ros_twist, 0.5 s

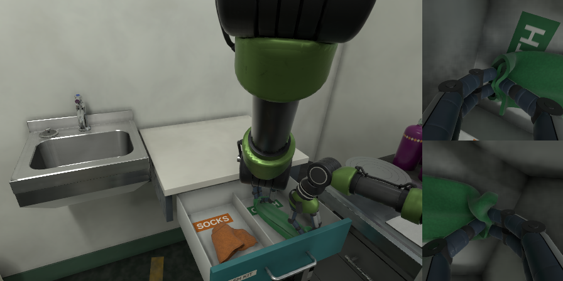R 287 -151 705, -28 -14 -95, -83 -47 31, 2, tips 0 -18 145, 12 1 147, -12 1 145. L 496 -106 705, 30 7 -95, -93 -20 -31, 1, tips 0 15 145, 12 -3 147, -12 -3 146. Base. Camera -132 389 1337, 81 -37 -46, -39 -92 4

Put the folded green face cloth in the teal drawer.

right_twist: {linear: {x: 0.000, y: -0.001, z: 0.001}, angular: {x: 0.00, y: 0.00, z: 0.00}}
right_gripper: {position: 0.027}
right_thumb: {thumb_x: 0.000, thumb_y: -0.032, thumb_z: 0.007}
right_index: {index_x: 0.000, index_y: 0.059, index_z: 0.007}
right_middle: {middle_x: 0.000, middle_y: 0.051, middle_z: 0.007}
left_twist: {linear: {x: -0.001, y: 0.001, z: 0.001}, angular: {x: 0.00, y: 0.00, z: 0.00}}
left_gripper: {position: 0.026}
left_thumb: {thumb_x: 0.000, thumb_y: 0.035, thumb_z: 0.009}
left_index: {index_x: 0.000, index_y: -0.058, index_z: 0.008}
left_middle: {middle_x: 0.000, middle_y: -0.053, middle_z: 0.009}
cmd_vel: {linear: {x: 0.000, y: 0.000}, angular: {z: 0.000}}
